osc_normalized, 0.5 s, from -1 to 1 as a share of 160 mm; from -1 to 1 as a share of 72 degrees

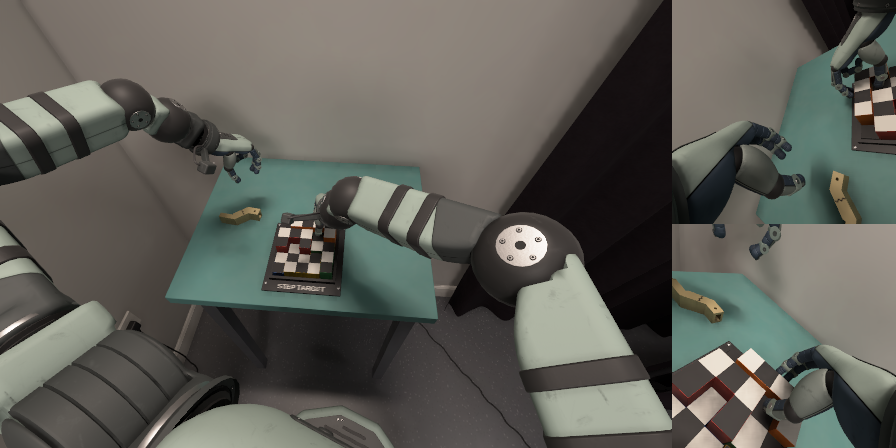R 491 244 905, -10 21 -97, 93 38 -2, 33, tips 10 18 105, 18 63 106, 3 63 106, -9 34 56. L 495 417 993, 0 -1 -100, -94 34 0, 31, tips 10 -19 105, 18 -63 105, 3 -62 105, -8 -34 56. Base. Head 24 53. Camera 123 34 1463, 55 24 -80, 40 -91 0

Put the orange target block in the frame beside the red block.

[0.007, 0.000, 0.205, 0.000, 0.000, 0.000, -0.22, 0.016, -0.075, 0.001, 0.009, 0.051, 0.000, 0.015, 0.046, 0.002, 0.000, 0.000, 0.000, 0.000, 0.000, 0.000, 0.000, 0.000, 0.000, 0.22, 0.000, 0.000, 0.000, 0.000, 0.000, 0.000, 0.000, 0.000, 0.000, 0.000, 0.000, 0.000, 0.000, 0.000, 0.000, 0.000, 0.000]
